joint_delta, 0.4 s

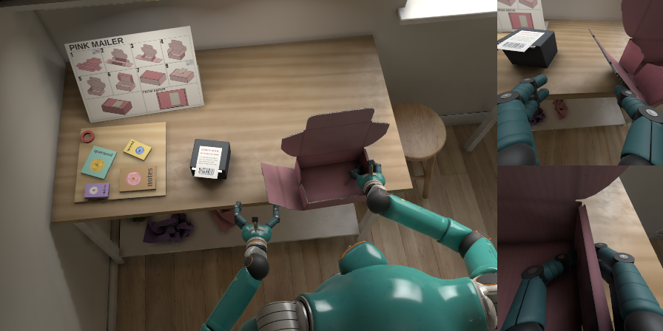R joints 38 28 -49 105 -6 -81 149, 533 -117 826, 78 -9 -62, -1 -99 13, 3, tips 0 -11 142, 12 10 146, -12 8 145. L joints -9 43 -18 137 -8 -49 137, 403 261 880, 90 -9 -42, -10 -100 0, 100, tips 0 61 145, 12 -56 147, -12 -56 147. Torso joints 487. Base. Camera -128 297 2286, 44 -2 -90, -9 -100 -3

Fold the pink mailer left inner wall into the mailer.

R498496494488494503505497t500523486i500476488m500478488 L714567470524737305467495t500494501i500502500m500502500 T499 B500500500
